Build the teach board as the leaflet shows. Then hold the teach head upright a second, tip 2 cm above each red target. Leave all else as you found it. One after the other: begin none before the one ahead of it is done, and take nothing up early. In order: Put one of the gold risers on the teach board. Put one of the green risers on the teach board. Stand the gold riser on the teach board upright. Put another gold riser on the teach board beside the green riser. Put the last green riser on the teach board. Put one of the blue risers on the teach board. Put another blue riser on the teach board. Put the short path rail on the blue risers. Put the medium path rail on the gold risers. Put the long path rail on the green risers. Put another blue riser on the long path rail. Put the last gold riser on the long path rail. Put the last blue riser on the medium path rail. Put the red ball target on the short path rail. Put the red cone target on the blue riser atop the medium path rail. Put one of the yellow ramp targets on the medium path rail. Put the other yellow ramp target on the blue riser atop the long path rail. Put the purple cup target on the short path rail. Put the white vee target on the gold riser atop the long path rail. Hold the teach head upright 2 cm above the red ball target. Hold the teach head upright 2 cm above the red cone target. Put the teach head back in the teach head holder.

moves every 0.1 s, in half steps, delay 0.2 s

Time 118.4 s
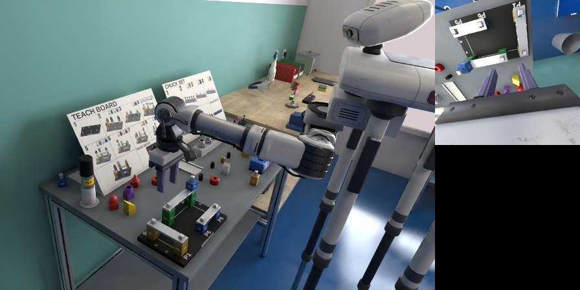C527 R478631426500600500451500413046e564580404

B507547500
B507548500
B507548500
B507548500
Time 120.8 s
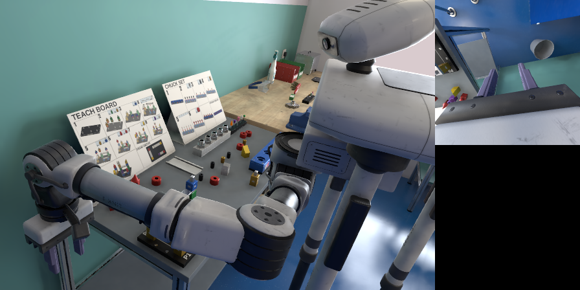C527 R439631357501600500450500413046e526580334

hold
hold
R503500505500502500500
R520498531500516500500
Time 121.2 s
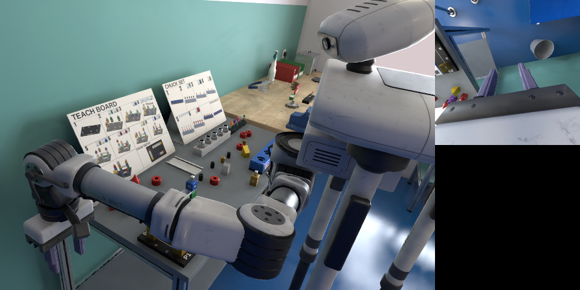C527 R439631357501600500450500413046e526580335

R540498564500532500500
R558496592500546500500
R567496606500552500500
R570496613500556500500
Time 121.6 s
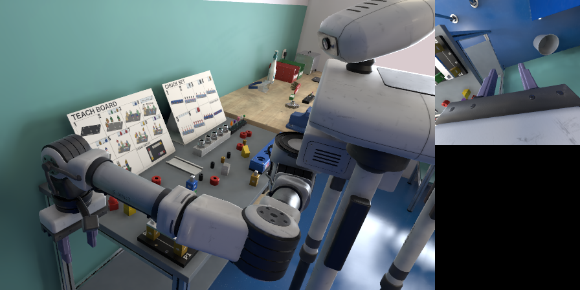C527 R444631365500600500438500421046e527580334

R572496613500556498500
R572496613500556498500
R572496613500558498500
R572496615502558498500
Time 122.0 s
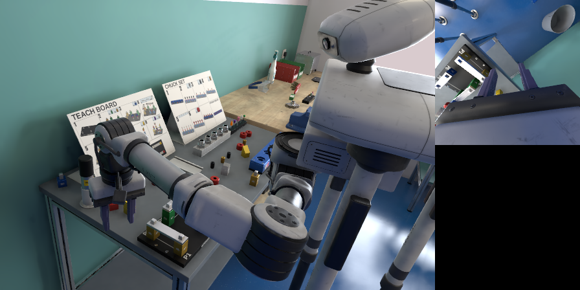C527 R459630388500600499413500450046e529579333

R572496615502558498500
R572496615502556498500
R572496615500556498500
R572496615500556498500
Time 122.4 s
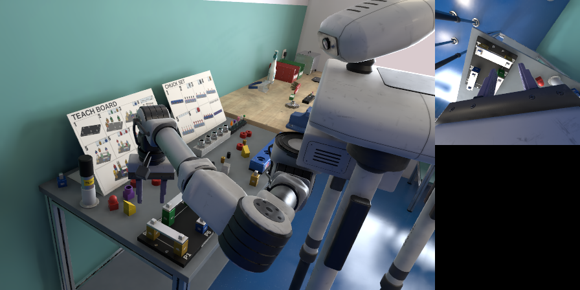C527 R473629411500600499401500489046e524578336

R572496615500558500500
R572496615502558500500
R574496616502556498500
R574496614500556498500
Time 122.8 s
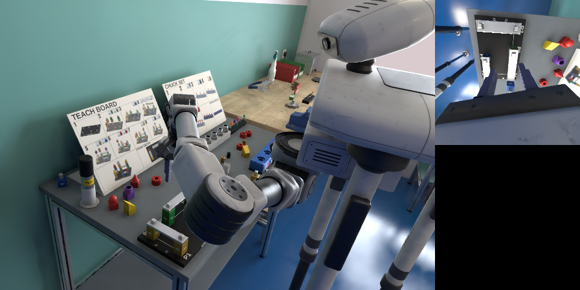C527 R487628434499600499404500528046e509576345

R574498612500556498500
R577502610502558498500
R581508609502556498500
R586514604500556500500e428512648
